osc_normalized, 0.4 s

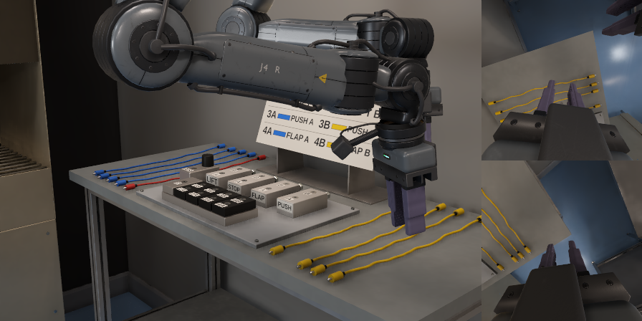R 239 -115 159, 13 7 -99, 48 -88 0, 28. L 254 56 209, 9 -20 -98, -91 -41 0, 28. Base. Camera 172 -983 472, -20 95 -25, 98 21 -1

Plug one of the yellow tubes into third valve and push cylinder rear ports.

[-0.025, 0.032, -0.019, -0.011, 0.019, 0.021, 0.40, 0.040, 0.057, -0.039, 0.065, 0.028, -0.063, 0.40, 0.000, 0.000, 0.000]
